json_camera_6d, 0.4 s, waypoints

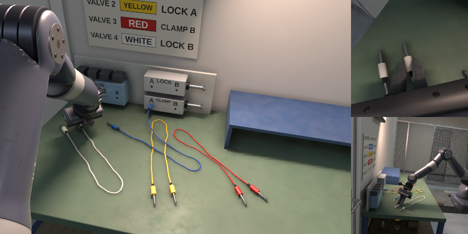R -325 25 888, -40 39 83, 79 -31 53, 12. Base. Camera 555, 6 -83 -56
{"arm": {"position": [-0.325, 0.025, 0.888], "rotation": [-0.462, -0.867, 0.185, 0.790, -0.308, 0.531], "gripper": 0.012}, "base": [0.000, 0.000, 0.000]}

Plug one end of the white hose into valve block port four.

{"arm": {"position": [-0.299, -0.019, 0.862], "rotation": [-0.437, -0.876, 0.203, 0.813, -0.289, 0.506], "gripper": 0.000}, "base": [0.000, 0.000, 0.000]}
